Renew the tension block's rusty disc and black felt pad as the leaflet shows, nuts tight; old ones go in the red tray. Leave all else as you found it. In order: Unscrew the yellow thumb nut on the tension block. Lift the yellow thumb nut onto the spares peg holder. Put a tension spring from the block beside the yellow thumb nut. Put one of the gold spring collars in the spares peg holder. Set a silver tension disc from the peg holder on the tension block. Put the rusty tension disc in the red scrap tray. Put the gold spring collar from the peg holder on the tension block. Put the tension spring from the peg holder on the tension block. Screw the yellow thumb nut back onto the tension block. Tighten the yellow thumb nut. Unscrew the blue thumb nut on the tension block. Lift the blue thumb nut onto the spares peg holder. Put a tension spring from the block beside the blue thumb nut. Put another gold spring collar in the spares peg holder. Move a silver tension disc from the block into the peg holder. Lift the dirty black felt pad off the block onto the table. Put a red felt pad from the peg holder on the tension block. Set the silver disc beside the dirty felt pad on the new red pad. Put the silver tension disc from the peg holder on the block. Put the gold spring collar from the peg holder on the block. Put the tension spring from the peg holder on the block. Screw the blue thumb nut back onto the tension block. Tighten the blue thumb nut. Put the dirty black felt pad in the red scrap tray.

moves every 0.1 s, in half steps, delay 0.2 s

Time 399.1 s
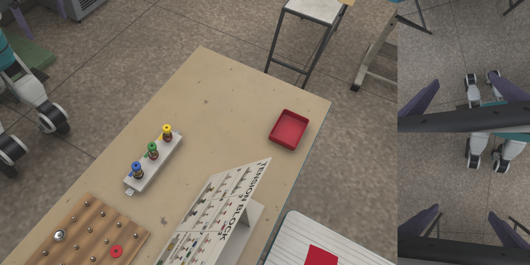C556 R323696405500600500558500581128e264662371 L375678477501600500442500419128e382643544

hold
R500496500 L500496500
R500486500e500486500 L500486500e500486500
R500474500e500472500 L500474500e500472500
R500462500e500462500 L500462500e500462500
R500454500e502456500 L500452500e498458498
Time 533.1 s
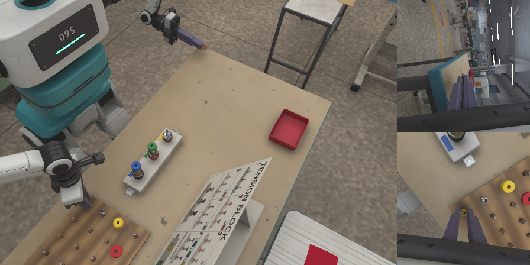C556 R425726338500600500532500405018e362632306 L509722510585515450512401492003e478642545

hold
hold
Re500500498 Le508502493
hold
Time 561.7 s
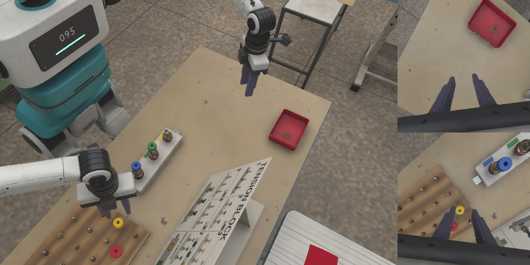C556 R452714327500600501596500528041e380632307 L545700432500600501521500402044e507626496

R498534498500498502500
R500528498
R500522500500500500500
R500514500
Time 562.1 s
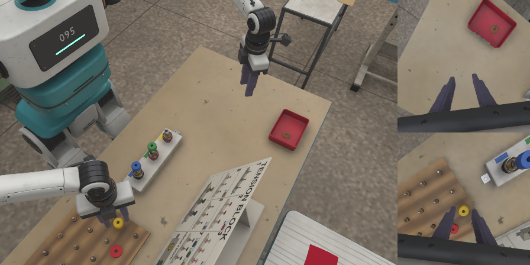C556 R450721325500600500594500534041e379635307 L545700432501600501521501402044e507626496

R500510500
R500506500
hold
hold
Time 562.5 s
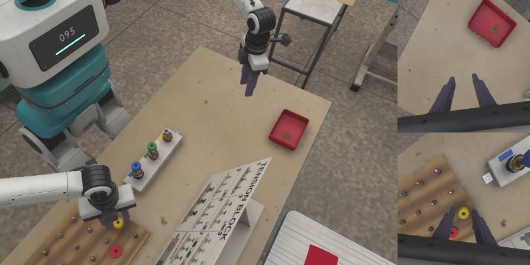C556 R450725324500600500594500534041e380637307 L545700432501600501521501402044e507626496

R500502498500500500495
R501504496
R500504498
R500502500500500500505
R500500500500500500490
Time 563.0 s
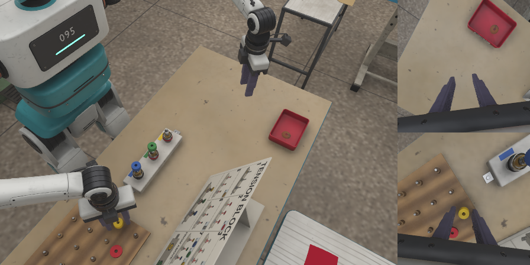C556 R450726324500600500594500534041e380637307 L545700432501600501521501402044e507626496

R500500500500500500479
hold
hold
hold
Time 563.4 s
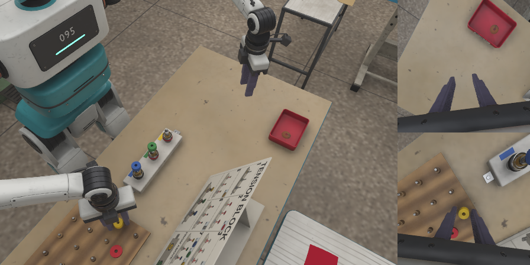C556 R451726324500600500594500534033e380637307 L545700432501600501521501402044e507626496

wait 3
R500494500
R500486500
R502476500
R502468500e498478502
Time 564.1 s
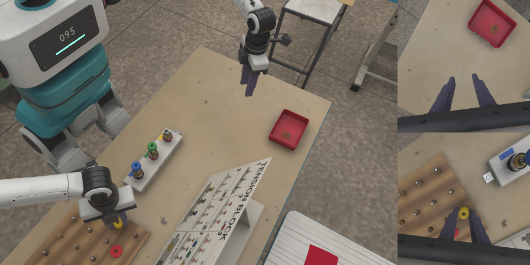C556 R450725324500600500594500534027e380637307 L545700432500600501521501402044e507626496

R502456500
R503448503500498500500
R509440514500492500500
R514440532500484502500
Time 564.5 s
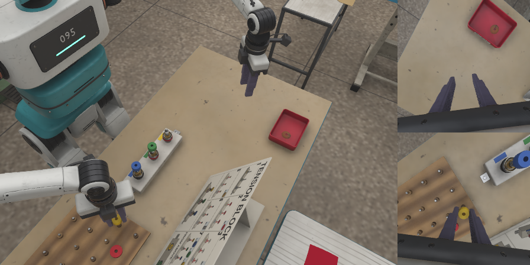C556 R451717324500600500594500534027e379633307 L545700432500600501521501402044e507627497

R522448548500474502500
R526462559500468500500
R527470563500466500500
R525474563502464500500
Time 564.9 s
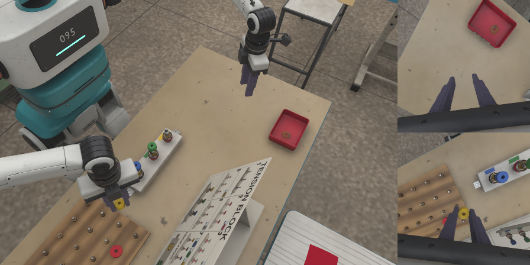C556 R455705332500600500588500548027e383628309 L545700432501600501521501402044e507627496

R524482559502464500500
R521490554500464500500
R518496549500464500500e535490516
R520498549502464498500
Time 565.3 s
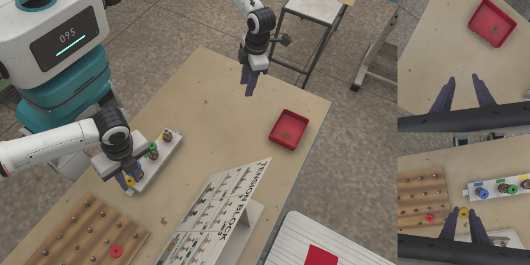C556 R460700346500600500572500570027e392626312 L545700432501600501521501402044e507627496

R520500547502464498500
R520500547500464500500
R521500546500464500500
R519502545500466500500
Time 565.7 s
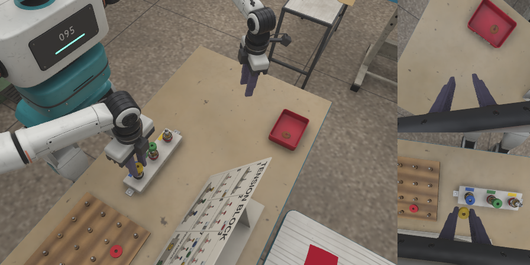C556 R464700356500600500549500587027e400625316 L545700432501600501521501402044e507626496

R519500545500466498500
R519498545500464498500 L500500500
R517498545500464500500
R516500547500464500500
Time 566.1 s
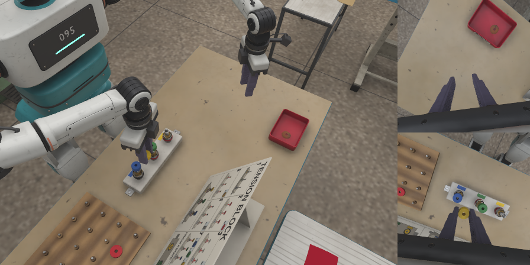C556 R469700366500600500524500597027e408625321 L545700432501600501521501402044e507626496

R516502549500464500500
R516502547500464500500
R517500545500464498500
R519498545500464498500
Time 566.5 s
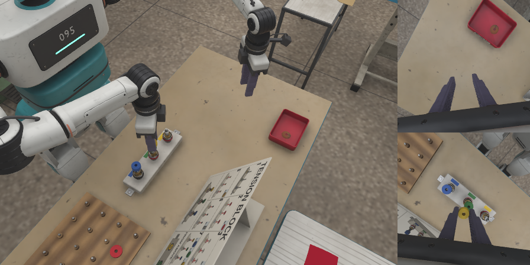C556 R472700377500600500496500600027e415626327 L545700432501600501521501402044e507626496

R519498545500466500500e529496535
R517500545500468500500
R514500540500470498500
R511502533502472498500
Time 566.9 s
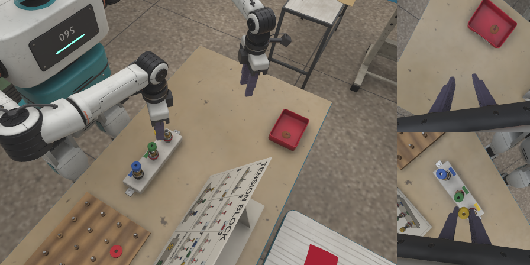C556 R476700387500600499470500595027e422626334 L545700432501600501521501402044e507626496

R512506529502476500500
R510510527500480500500
R508518520498486500500
R504526511500492500500
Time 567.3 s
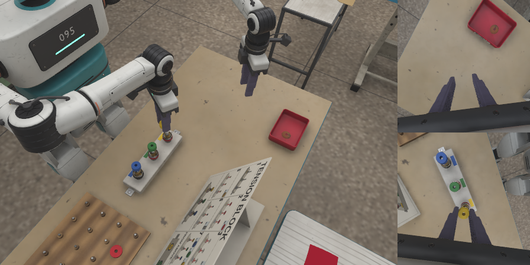C556 R479701394500600500451499587027e426628339 L545700432501600501521501402044e507626496

R503528505
R502522500
R500516500
R500510500
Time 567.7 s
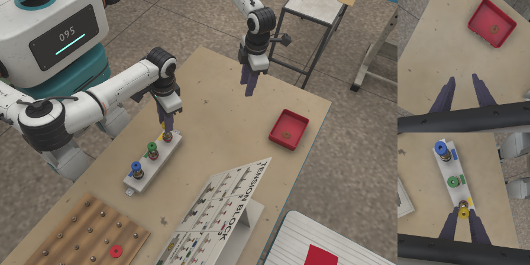C556 R480706396500600500446500584027e429631342 L545700432501600501521501402044e507626496

R500504500
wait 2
R500502500
R502504500
R502504500
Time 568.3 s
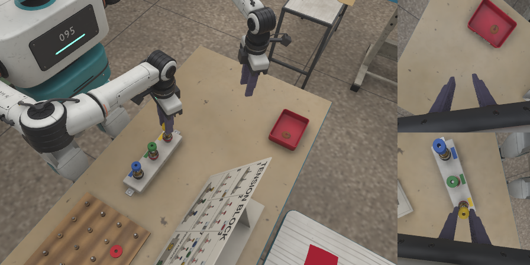C556 R480708396500600500446500584027e429632342 L545700432501600501521501402044e507626496

hold
R500504498
R500506498
hold
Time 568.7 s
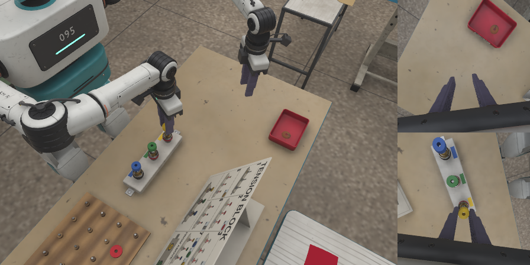C556 R480708396500600500446500584027e429632342 L545700432500600501521501402044e507626497

R500502500
hold
hold
R500502500498514500500
R500502500498534500500
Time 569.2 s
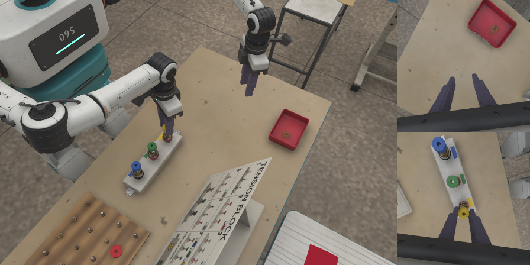C556 R480709396500600500446499584027e429633342 L545700432501600501521501402044e507626497

R500502500500554500500
R500502500500570500500
R500502500498586500500
R500502500500598500500e501486504
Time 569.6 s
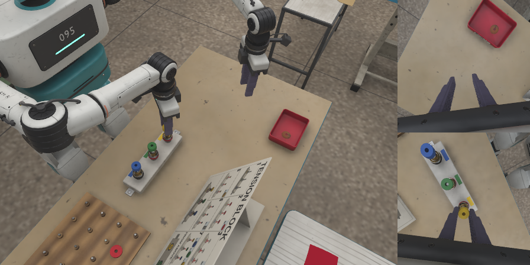C556 R480709396500600500468500595027e429632342 L545700432501600501521501402044e507626496

R500502500500602500500
R500502500498604500500
R500502500500604500500
R500502500500602500500
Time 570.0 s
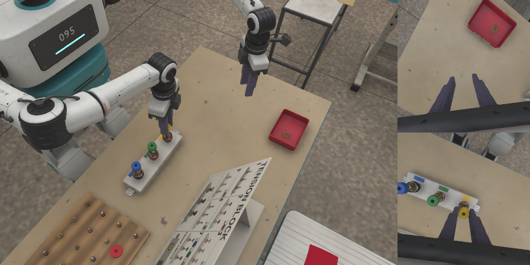C556 R481709396500600500538500593027e429630342 L545700432501600501521501402044e507626496

R500502500500602500500
R498502500500604500500
R498502500500604500500e501484506
R498502500500602500500
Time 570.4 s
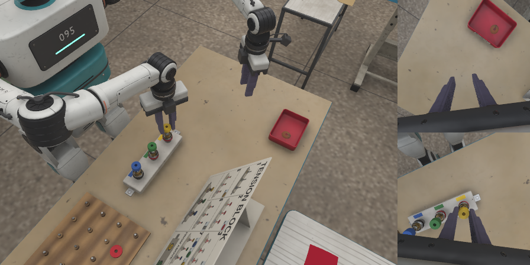C556 R481709396500600500592500539027e429628343 L545700432501600501521501402044e507626496

R498502500500602500500
R498502500500604500500
R500502500500604500500
R500502500500602500500
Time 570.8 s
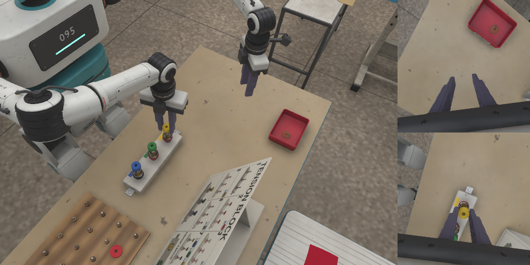C556 R481709395500600500592500462027e429625344 L545700432500600501521501402044e507626497

R500502500500602500500
R500502498500604500500e500480510
R500502500500604500500e500478510
R500502500500602500500e500480510
